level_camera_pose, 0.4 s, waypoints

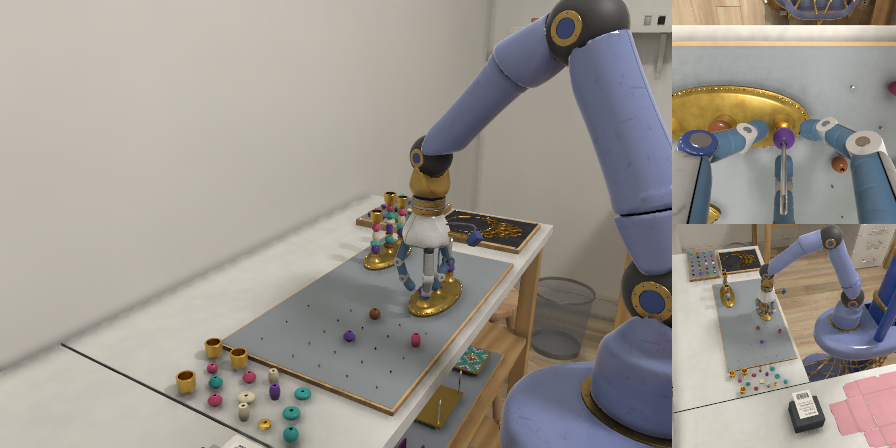R 165 449 925, 0 100 0, -89 0 -46, 34, tips 0 -25 146, 21 13 147, -22 12 147. Base. Camera 1330, 0 33 94, 100 0 0
R541612481500600500411500454034t500500500i500500500m500500500 B500500500

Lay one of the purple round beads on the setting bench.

R541613481500600500411500454030t500502500i498498500m503498500
